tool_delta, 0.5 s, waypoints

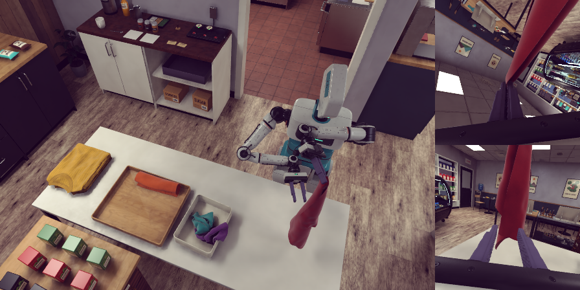R 451 1491 838, 1 4 -100, -100 0 -1, 45. L 445 1074 693, 19 11 -97, 77 59 22, 2. Base. Camera 1721, 0 77 64, 100 1 0

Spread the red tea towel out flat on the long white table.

R500500500500500500501 L499498499500501463499 B500500500
